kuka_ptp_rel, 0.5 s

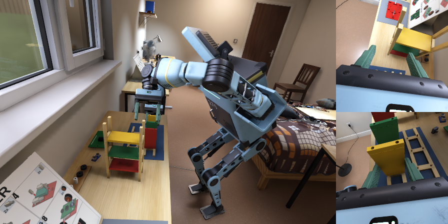R joints 102 50 -82 117 -97 29 -13, 511 -48 76, 27 82 -51, 95 -30 1, 59. L joints 155 10 -118 81 -90 106 -50, 602 180 241, 22 67 -71, 95 -31 0, 76. Torso joints 278. Base. Camera 749 785 581, -33 -84 -44, -94 32 10

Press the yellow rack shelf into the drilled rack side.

R: PTP_REL {A1 0.42, A2 0.21, A3 0.46, A4 0.59, A5 -0.02, A6 0.58, A7 0.68}
R: GRIP(48.6)
L: PTP_REL {A1 0.13, A2 0.05, A3 0.05, A4 0.23, A5 0.06, A6 0.08, A7 0.16}
